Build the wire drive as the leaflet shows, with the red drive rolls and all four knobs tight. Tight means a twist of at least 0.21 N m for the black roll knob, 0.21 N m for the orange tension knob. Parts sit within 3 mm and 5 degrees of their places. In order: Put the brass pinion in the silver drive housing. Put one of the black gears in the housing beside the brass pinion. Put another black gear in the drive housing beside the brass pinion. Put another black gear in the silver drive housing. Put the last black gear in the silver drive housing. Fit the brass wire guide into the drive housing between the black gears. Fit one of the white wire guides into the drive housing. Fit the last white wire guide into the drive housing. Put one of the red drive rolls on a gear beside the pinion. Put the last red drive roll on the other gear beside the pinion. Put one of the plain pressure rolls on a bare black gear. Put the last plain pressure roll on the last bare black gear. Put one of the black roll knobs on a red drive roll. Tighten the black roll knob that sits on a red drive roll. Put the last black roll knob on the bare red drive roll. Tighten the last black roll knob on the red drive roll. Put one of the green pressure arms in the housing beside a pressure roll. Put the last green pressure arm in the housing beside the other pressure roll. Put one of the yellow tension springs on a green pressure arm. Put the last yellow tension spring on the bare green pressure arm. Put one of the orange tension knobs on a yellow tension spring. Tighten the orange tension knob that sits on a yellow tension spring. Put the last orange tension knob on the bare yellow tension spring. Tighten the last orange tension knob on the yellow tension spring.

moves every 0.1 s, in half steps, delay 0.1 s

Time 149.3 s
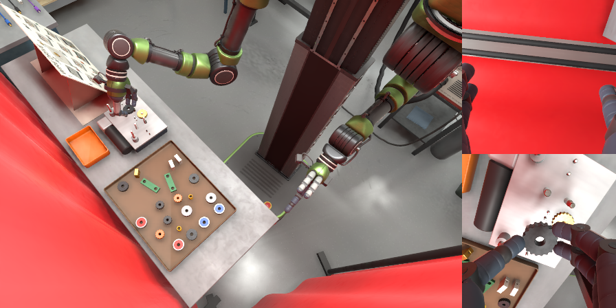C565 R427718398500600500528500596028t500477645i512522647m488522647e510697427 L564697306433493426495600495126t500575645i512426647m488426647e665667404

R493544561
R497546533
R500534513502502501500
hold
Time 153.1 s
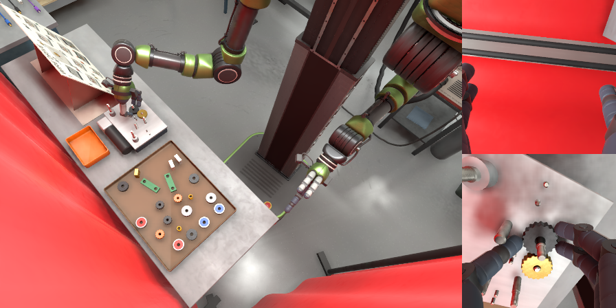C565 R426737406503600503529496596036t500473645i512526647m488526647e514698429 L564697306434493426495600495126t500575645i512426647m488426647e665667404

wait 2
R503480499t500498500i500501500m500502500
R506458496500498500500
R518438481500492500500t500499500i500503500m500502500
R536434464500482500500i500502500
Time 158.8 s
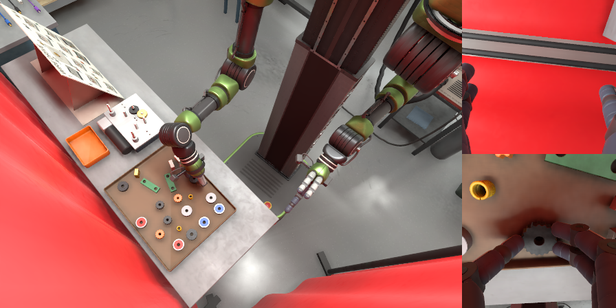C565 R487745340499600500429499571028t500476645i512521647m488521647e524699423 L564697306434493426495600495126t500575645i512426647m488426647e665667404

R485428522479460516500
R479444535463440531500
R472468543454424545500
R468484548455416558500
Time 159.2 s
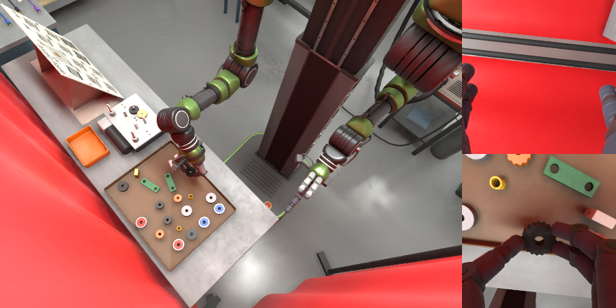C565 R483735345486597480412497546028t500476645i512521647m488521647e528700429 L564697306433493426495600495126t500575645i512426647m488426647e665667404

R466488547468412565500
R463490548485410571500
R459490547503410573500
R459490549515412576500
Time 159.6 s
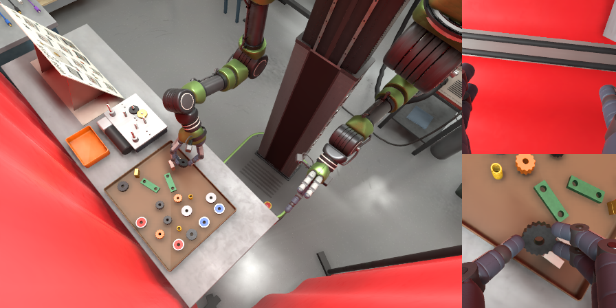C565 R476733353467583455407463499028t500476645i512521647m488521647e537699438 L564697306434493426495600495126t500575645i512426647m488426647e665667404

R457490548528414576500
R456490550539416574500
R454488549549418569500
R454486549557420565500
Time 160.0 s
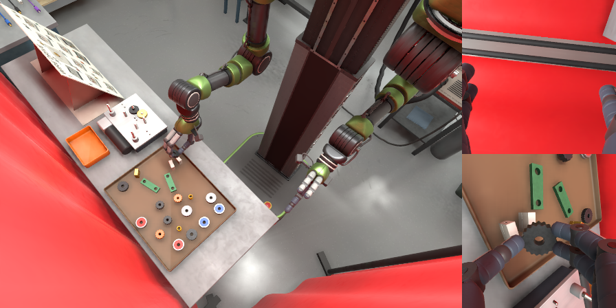C565 R469731361457576450445435448028t500476645i512521647m488521647e539699441 L564697306434493426495600495126t500575645i512426647m488426647e665667404

R452488549562418559500
R453488547567418550500
R453486547572416541500
R454486545574416529500
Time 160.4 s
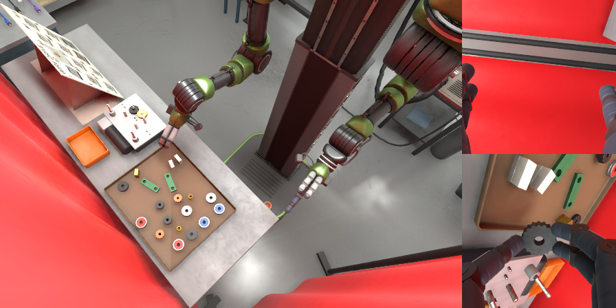C565 R461729370456580458499453412028t500476645i512521647m488521647e538699441 L564697306434493426495600495126t500575645i512426647m488426647e665667404

R452486544576412519500
R451486542574410508500
R451486542571406498500
R451486542564404487500
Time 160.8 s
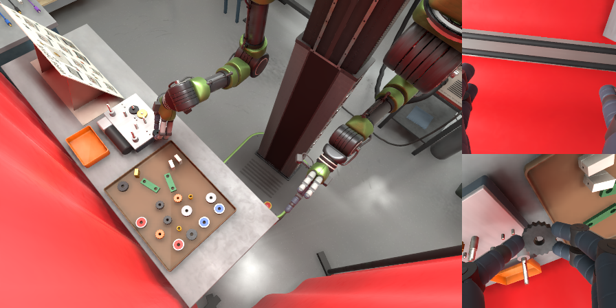C565 R453727378469592475550493414028t500476645i512521647m488521647e535699437 L564697306434493426495600495126t500575645i512426647m488426647e665667404

R452486544558400481500
R451486548548394479500
R450486550537390480500
R450486550528390481500
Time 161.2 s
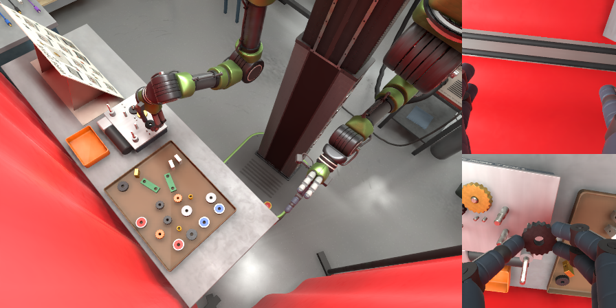C565 R445725386492599493591504460028t500476645i512521647m488521647e531700431 L564697306434493426495600495126t500575645i512426647m488426647e665667404

R456494546518402485500
R465506536512422491500
R478514524505448498500
hold
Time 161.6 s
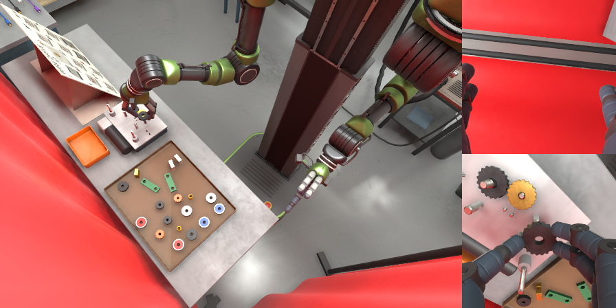C565 R438725393501600500600499509028t500476645i512521647m488521647e528700430 L564697306434493426495600495126t500575645i512426647m488426647e665667404

hold
hold
R502500501
hold
R502502501
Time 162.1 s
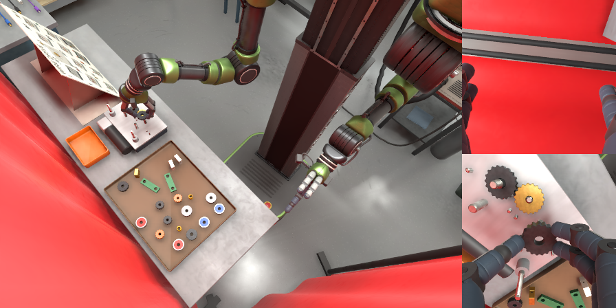C565 R438726393501600500599499513028t500476645i512521647m488521647e528700430 L564697306434493426495600495126t500575645i512426647m488426647e665667404

R504506501
R504510499
R504514499
R503512499
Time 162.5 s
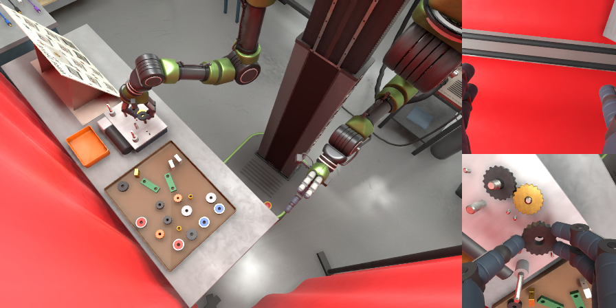C565 R439727393501600500599499513028t500476645i512521647m488521647e529700430 L564697306434493426495600495126t500575645i512426647m488426647e665667404

hold
hold
hold
R502518501
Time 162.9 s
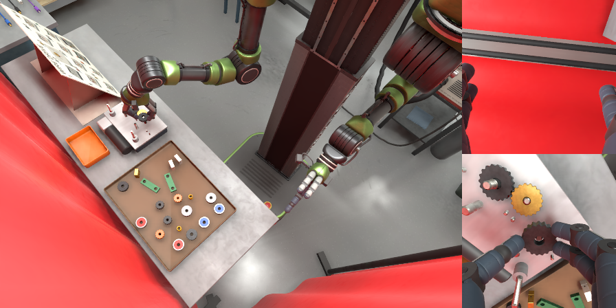C565 R439729393501600500599499513028t500476645i512521647m488521647e530700431 L564697306434493426495600495126t500575645i512426647m488426647e665667404

R502534501
R502544501
R500540500
R500526500
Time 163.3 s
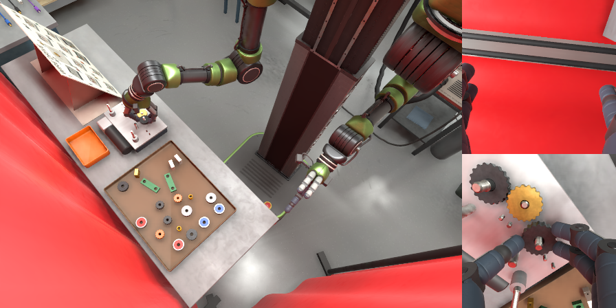C565 R439735393501600500599499513028t500476645i512521647m488521647e531700431 L564697306434493426495600495126t500575645i512426647m488426647e665667404

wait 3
R502500501t500506498i500494498m500494498
Rt500502499i500498499m500498499
Rt500499500i500501500m500501500
Rt500498500i500503500m500503500
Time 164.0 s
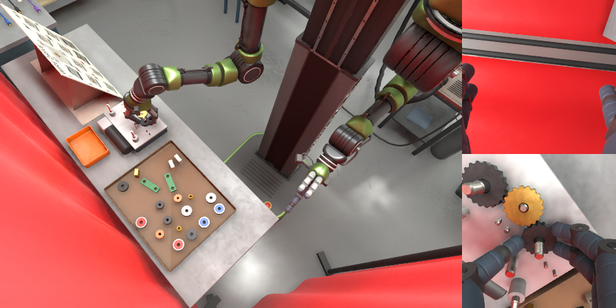C565 R439737393501600500599499513029t500475645i512521647m488521647e532700432 L564697306434493426495600495126t500575645i512426647m488426647e665667404

Rt500497500i500504500m500504500
Rt500497500m500504500
Ri500504500m500504500
Rt500499500
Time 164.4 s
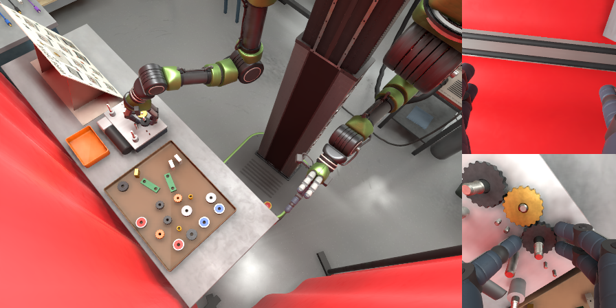C565 R439737393501600500599499513037t500472645i512526647m488526647e532700432 L564697306434493426495600495126t500575645i512426647m488426647e665667404

hold
hold
R500480500t500499500i500502500m500502500
R500458500
R498424495i500501500m500501500
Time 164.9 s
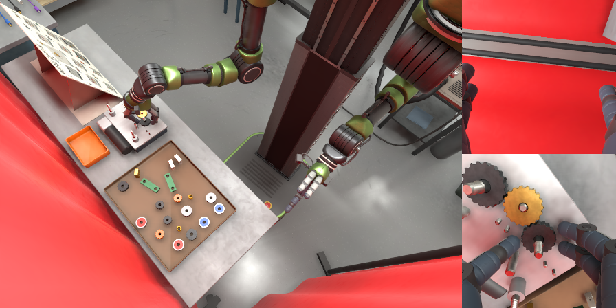C565 R439734393501600500599499513041t500471645i512528647m488528647e531700431 L564697306434493426495600495126t500575645i512426647m488426647e665667404

R495406483501498498500
R489418449501496498500
R482448415
R475482387500494500500
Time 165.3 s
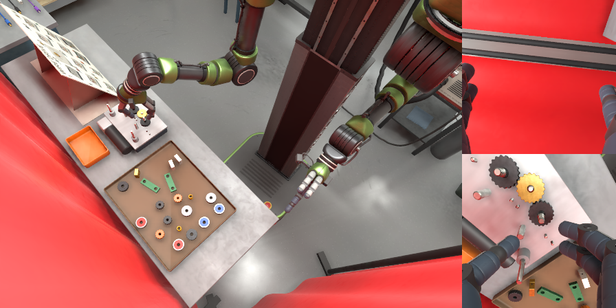C565 R437721386501600500599499514041t500470645i512529647m488529647e523699427 L564697306434493426495600495126t500575645i512426647m488426647e665667404

R470502376500494500500
R471512375498494499500
R471516375498494499500
R473516375498494499500
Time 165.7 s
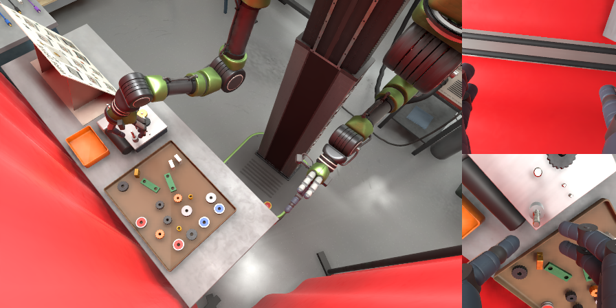C565 R432722364502600501598498518041t500470645i512529647m488529647e512697417 L564697306434493426495600495126t500575645i512426647m488426647e665667404

R473516375499494502500
R472516377499494502500
R473518382499494502500
R478530396
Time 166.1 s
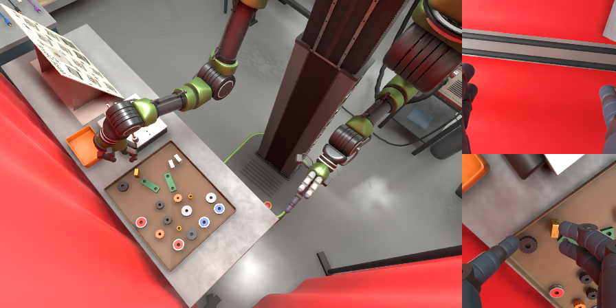C565 R427725343501600501598498521041t500470645i512529647m488529647e503692404 L564697306434493426495600495126t500575645i512426647m488426647e665667404

R483542417497496501500
R491550450
R496548475
R500534494
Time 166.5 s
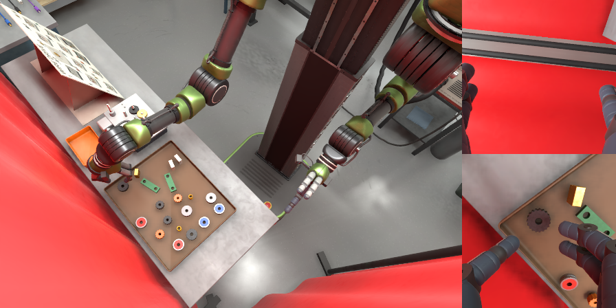C565 R424733331501600501597499523041t500470645i512529647m488529647e499688398 L564697306434493426495600495126t500575645i512426647m488426647e665667404

R500516500
hold
hold
R501518504
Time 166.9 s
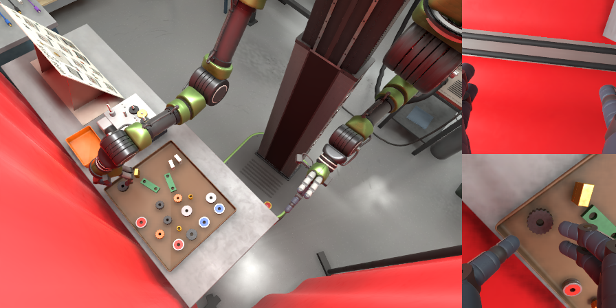C565 R424735331501600500597499523041t500470645i512529647m488529647e499688398 L564697306434493426495600495126t500575645i512426647m488426647e665667404

R502536505
R502554507
R501554504500500500500
R501546504
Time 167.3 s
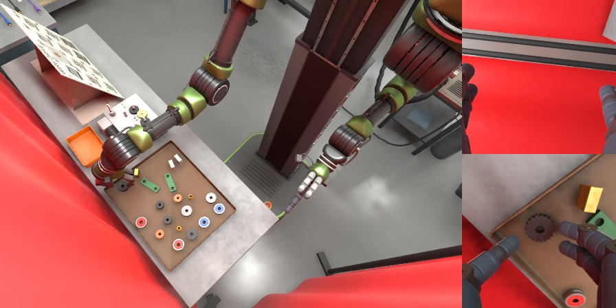C565 R424743332501600500597499523041t500470645i512529647m488529647e500689399 L564697306434493426495600495126t500575645i512426647m488426647e665667404

R501534503
hold
R502508501
hold
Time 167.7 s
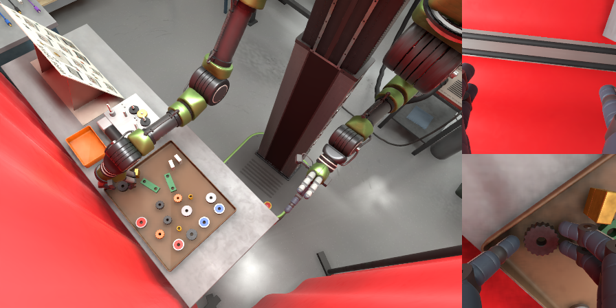C565 R424747332501600500597499523041t500471645i512529647m488529647e500689399 L564697306434493426495600495126t500575645i512426647m488426647e665667404

hold
hold
Rt500503501i500496500m500496500
Rt500504500i500495500m500495500
Rt500505500i500495500m500495500
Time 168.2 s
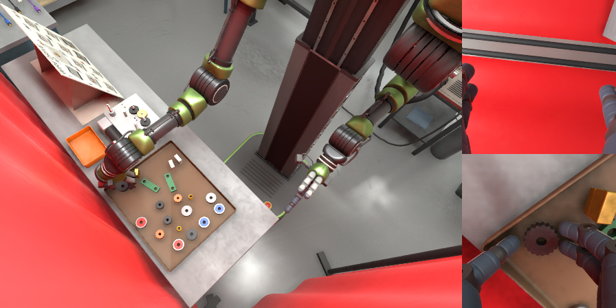C565 R424747332501600500597499523039t500471646i512527647m488527647e500689399 L564697306434493426495600495126t500575645i512426647m488426647e665667404

Rt500505500i500495500m500495500
Rt500505500i500495500m500495500
Rt500500501i500495500m500499500
Rt500503499i500498499m500498499
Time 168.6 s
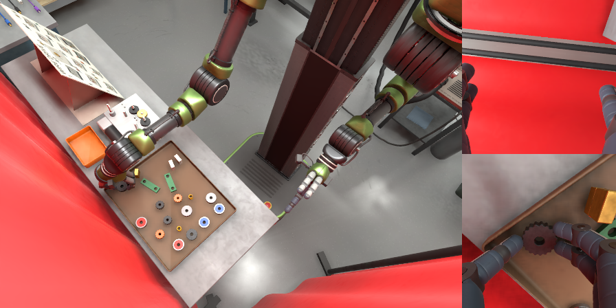C565 R424747332501600500597499523031t500474646i512522647m488523647e500689399 L564697306434493426495600495126t500575645i512426647m488426647e665667404

Rt500506498i500496498m500496498
R503502503t500510497i500494498m500493498
hold
R503498503
R503488503
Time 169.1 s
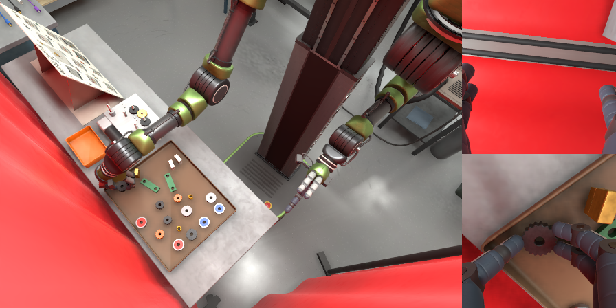C565 R424747332501600500597499523030t500476645i512522646m488522646e500689399 L564697306434493426495600495126t500575645i512426647m488426647e665667404

R501472503
R502442501
R501416504500502500500
R505402527500510500500
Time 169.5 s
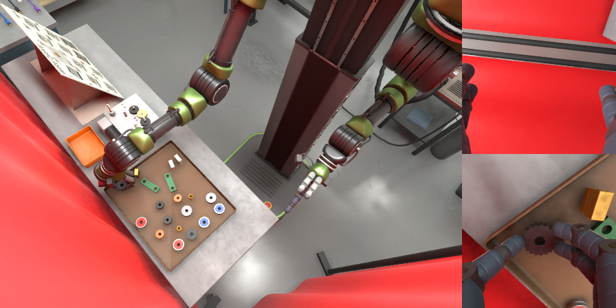C565 R424742332501600500597499523029t500476645i512522647m488523647e500689399 L564697306434493426495600495126t500575645i512426647m488426647e665667404

R507404556500522500500
R512422583500532500500
R512440600501540498500
R515456610501542498500
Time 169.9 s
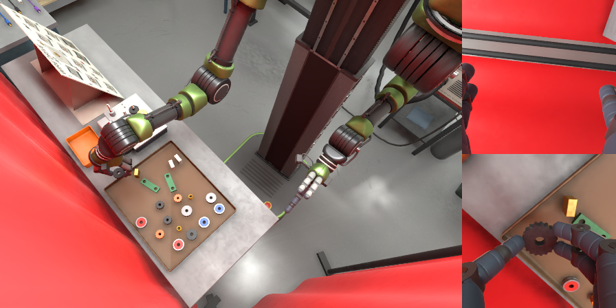C565 R426727341501600500599499510029t500476645i512522647m488523647e502691404 L564697306434493426495600495126t500575645i512426647m488426647e665667404

R515462612501544498500
R515466612503546499500
R515466612502546501500
R515466612502546501500
